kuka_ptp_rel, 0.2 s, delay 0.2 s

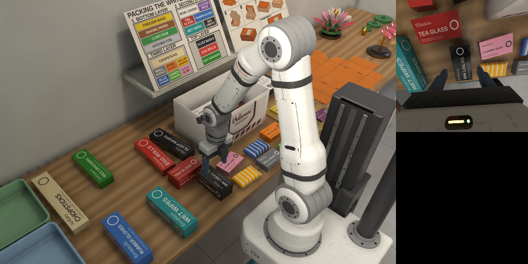R joints 95 14 138 0 28 0, 31 -337 114, 0 0 -100, -100 8 0, 72. Torso joints 481. Base. Camera 657 221 986, -53 -54 -65, -72 70 0

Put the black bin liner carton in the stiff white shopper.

PTP_REL {A1 -0.02, A2 0.03, A3 0.06, A4 0.00, A5 -0.10, A6 0.03}
